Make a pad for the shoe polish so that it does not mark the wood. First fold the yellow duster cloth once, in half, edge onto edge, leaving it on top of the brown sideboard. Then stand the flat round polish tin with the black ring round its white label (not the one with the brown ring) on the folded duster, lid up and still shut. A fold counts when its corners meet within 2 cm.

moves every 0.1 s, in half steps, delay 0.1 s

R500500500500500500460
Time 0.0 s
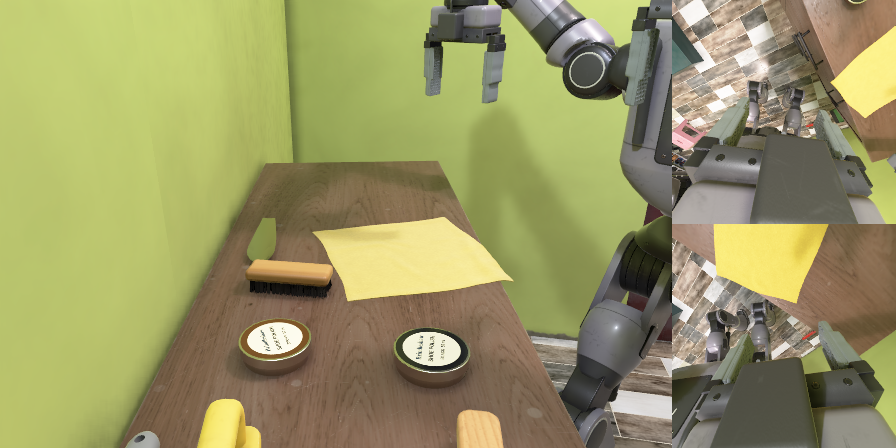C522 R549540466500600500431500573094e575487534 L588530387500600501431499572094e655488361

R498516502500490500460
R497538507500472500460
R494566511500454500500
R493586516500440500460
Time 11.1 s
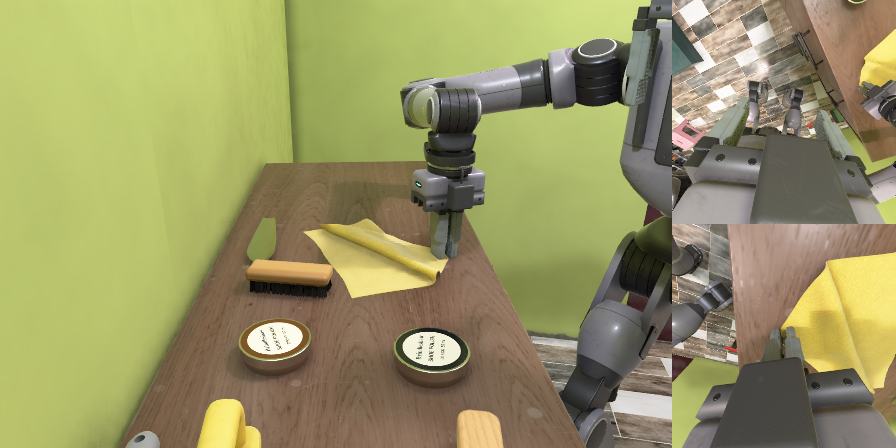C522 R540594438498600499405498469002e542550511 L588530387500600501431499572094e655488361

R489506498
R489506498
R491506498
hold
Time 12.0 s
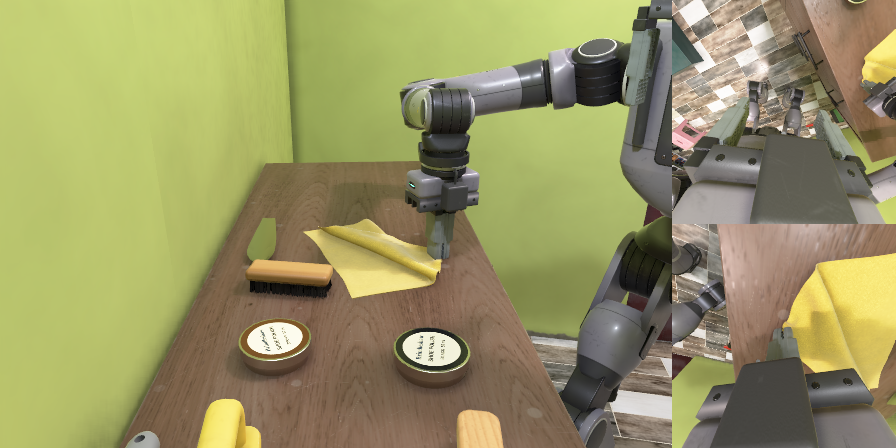C522 R538593437499600499405498467002e542550509 L588530387500600501431499572094e655488361

R468436469500468498500
R456440459500456498500e487464450
R447452453500448500500e488462443
R440474448500442502500e491472441
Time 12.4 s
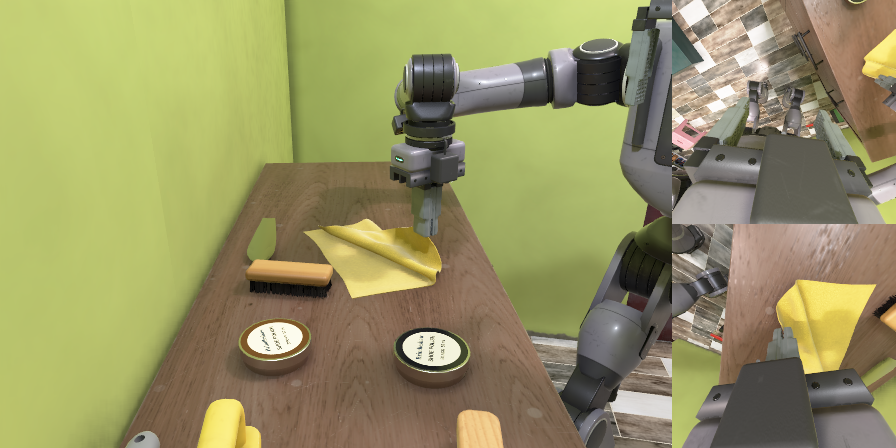C522 R531581431501600500416500446002e539546501 L588530387500600501431500572094e655488361

R442498450500442502500
R445516453498452502500
R454528460498464500500
R462534468500476500500
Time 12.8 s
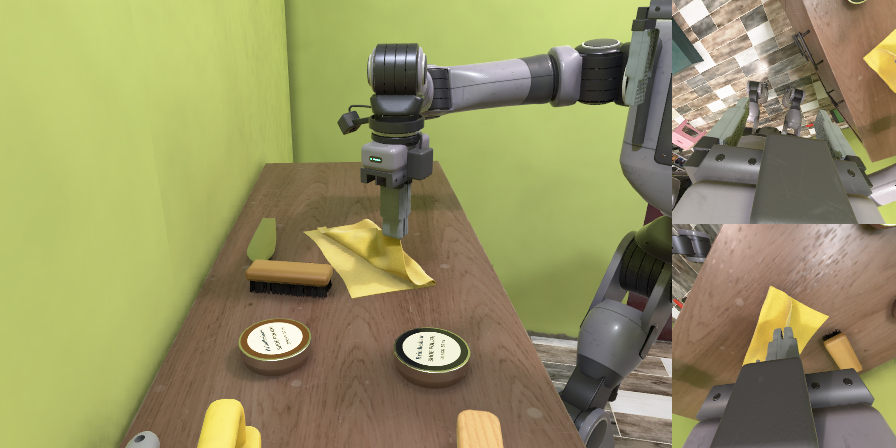C522 R519578421500600500443500418002e538542488 L588530387500600501431499572094e655488361

R471530475500484502500
R483520487
R493508495
hold
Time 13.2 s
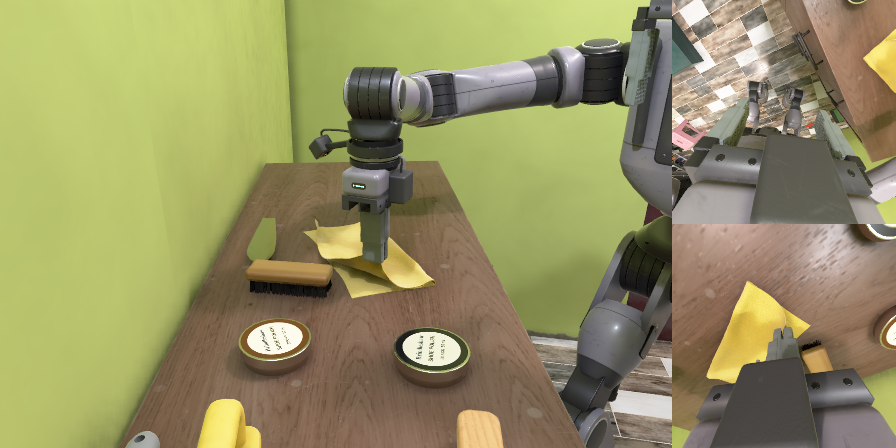C522 R513584415501600500454501411002e539543481 L588530387500600501431499572094e655488361

hold
hold
R482516493
R467534486
R468542483
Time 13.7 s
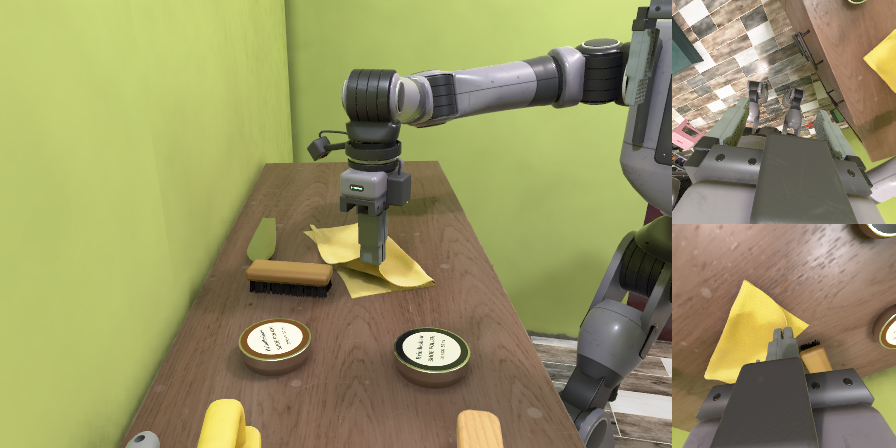C522 R511585415500600500454500411002e539543480 L588530387500600501431499572094e655488361

R477536486500500500524
R488522492
hold
hold
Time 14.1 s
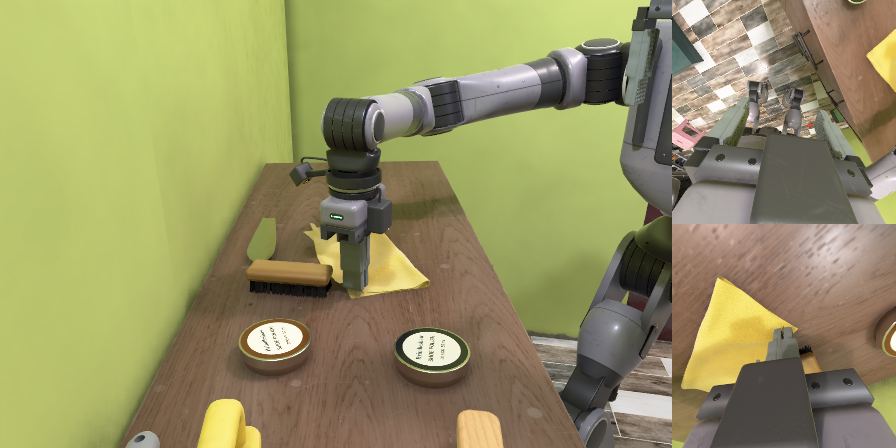C522 R506592412501600500454501411002e540545475 L588530387500600501431499572094e655488361

hold
hold
R500500498
R494500487498500502500
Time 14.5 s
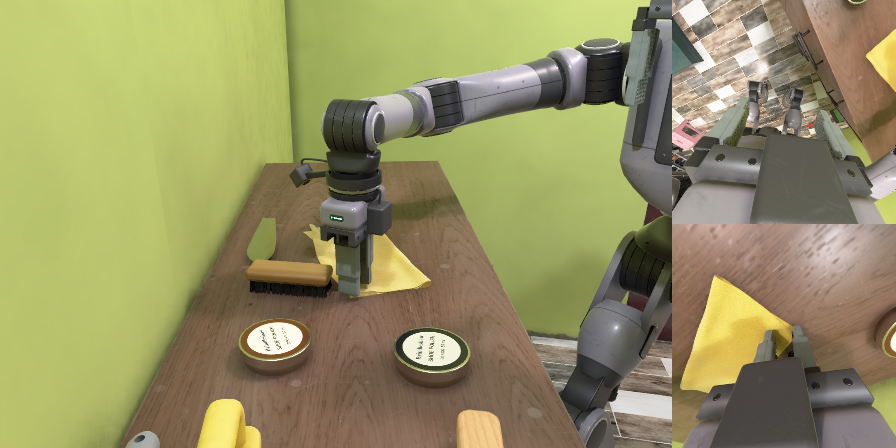C522 R506592412500600500454500411026e540545475 L588530387500600501431499572094e655488361

R487500474496500503500
R484502470494500503500
R485504474
R489506482
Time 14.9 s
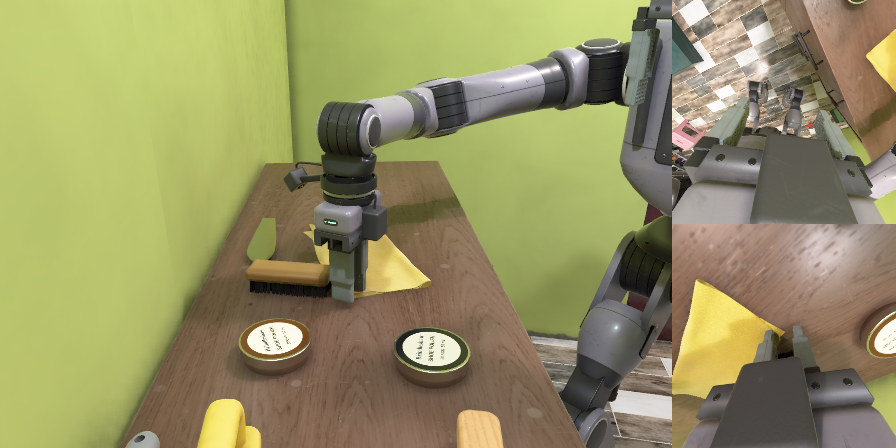C522 R504593407499600498454497411026e541545471 L588530387500600501431499572094e655488361

R494508487
R497508492
hold
R500504500
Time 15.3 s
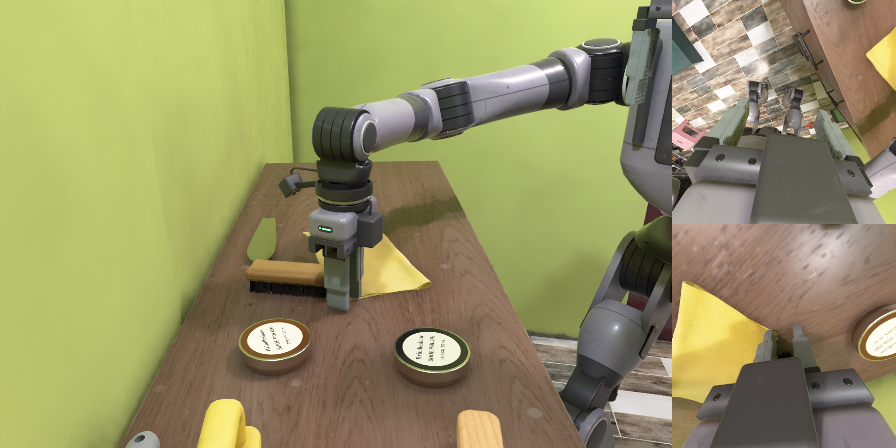C522 R503594404499600497454497411027e542544467 L588530387500600501431499572094e655488361

hold
R500500500
R500474500
R499446504502502498474
R498436531504512497500
R497450564504524497500
